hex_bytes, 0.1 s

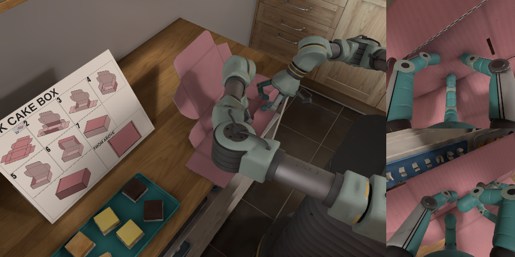R 254 779 708, -45 87 -18, -86 -48 -18, 13, tips 0 6 143, 16 9 109, -16 9 108. L 132 808 662, 0 100 1, -59 1 -81, 39, tips 0 27 146, 22 -15 146, -25 -14 147. Base. Camera 1686, 1 78 62, 100 -1 0

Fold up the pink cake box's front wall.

800800800800800800EDD8007E3813800800800800800800800800800800800800AB0800800800800800800800800800800800800
